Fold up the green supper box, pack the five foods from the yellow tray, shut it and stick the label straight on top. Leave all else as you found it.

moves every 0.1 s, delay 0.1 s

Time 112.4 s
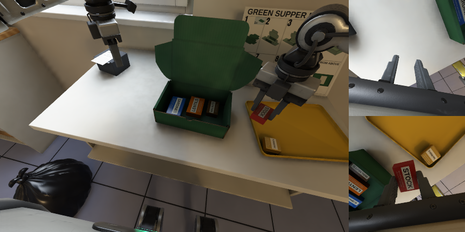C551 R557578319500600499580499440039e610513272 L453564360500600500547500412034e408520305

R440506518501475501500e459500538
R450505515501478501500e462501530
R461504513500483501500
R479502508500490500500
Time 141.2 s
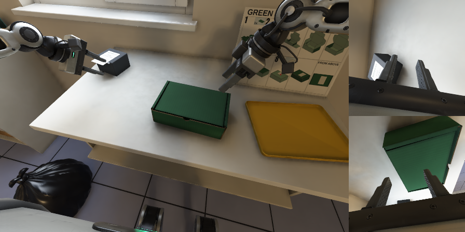C551 R540572343459590514466500406067e604511278 L425576377547567557478572434040e380530277

L449499530520497500500
L457506532520497501500
R500501500 L474515531518497501500
L492521527515498501500
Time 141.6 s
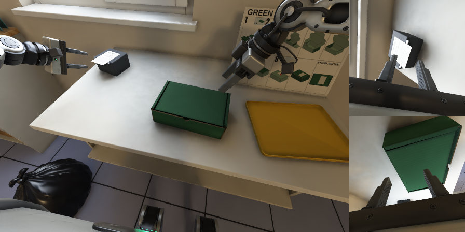C551 R540572343460590515466500406067e604511278 L407578390544549575480587456040e382536278

L502518518509499500500
L503508507504499500500
hold
hold
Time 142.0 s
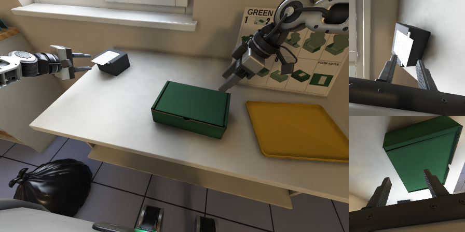C551 R540572343460590514466500406067e604511278 L407582394543542580480591463040e384541280

L501501500
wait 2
R499500500
hold
R499500501
